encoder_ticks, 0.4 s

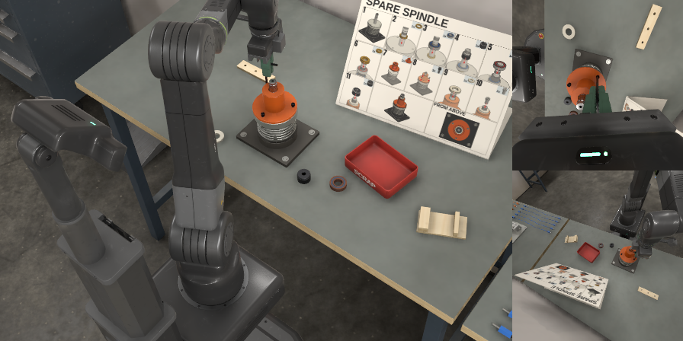R joints -29 22 82 1 76 100, 488 163 201, -1 1 -100, 95 32 0, 4. Torso joints 421. Base. Camera -405 -671 1349, 43 45 -78, 64 -77 -9
1722,2298,2976,2054,2918,3182,4,421,0,0,2048

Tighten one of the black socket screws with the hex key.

1719,2307,2965,2051,2925,2564,0,421,0,0,2048
